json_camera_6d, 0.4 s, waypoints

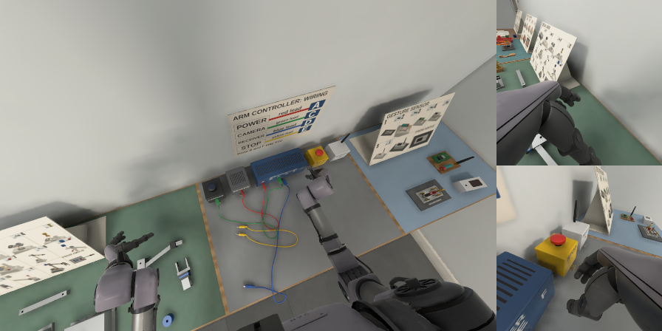R 327 46 850, -23 4 97, 92 -32 23, 38, tips 15 20 124, 23 74 126, 5 74 126, -11 40 66, -27 38 60. L -416 260 610, 11 -21 97, 99 -8 -12, 96, tips 15 12 123, 26 -105 124, 5 -106 125, -16 -106 122, -40 -102 103. Base. Head -18 65. Camera 1656, 0 -42 -91
{"right": {"position": [0.327, 0.046, 0.850], "rotation": [-0.320, -0.947, -0.034, 0.920, -0.320, 0.228], "gripper": 0.038, "thumb": [0.015, 0.020, 0.124], "index": [0.023, 0.074, 0.126], "middle": [0.005, 0.074, 0.126], "ring": [-0.011, 0.040, 0.066], "little": [-0.027, 0.038, 0.060]}, "left": {"position": [-0.416, 0.260, 0.610], "rotation": [-0.106, -0.974, -0.199, 0.989, -0.082, -0.125], "gripper": 0.096, "thumb": [0.015, 0.012, 0.123], "index": [0.026, -0.105, 0.124], "middle": [0.005, -0.106, 0.125], "ring": [-0.016, -0.106, 0.122], "little": [-0.040, -0.102, 0.103]}, "base": [0.000, 0.000, 0.000], "head": [-0.314, 1.135]}

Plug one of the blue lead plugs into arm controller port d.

{"right": {"position": [0.327, 0.047, 0.850], "rotation": [-0.320, -0.947, -0.034, 0.920, -0.319, 0.228], "gripper": 0.038, "thumb": [0.015, 0.020, 0.124], "index": [0.023, 0.074, 0.126], "middle": [0.005, 0.074, 0.125], "ring": [-0.012, 0.040, 0.065], "little": [-0.027, 0.038, 0.060]}, "left": {"position": [-0.416, 0.260, 0.610], "rotation": [-0.105, -0.974, -0.199, 0.989, -0.082, -0.124], "gripper": 0.096, "thumb": [0.015, 0.012, 0.123], "index": [0.026, -0.105, 0.124], "middle": [0.005, -0.106, 0.125], "ring": [-0.016, -0.106, 0.122], "little": [-0.040, -0.102, 0.103]}, "base": [-0.021, 0.053, 0.002], "head": [-0.314, 1.135]}
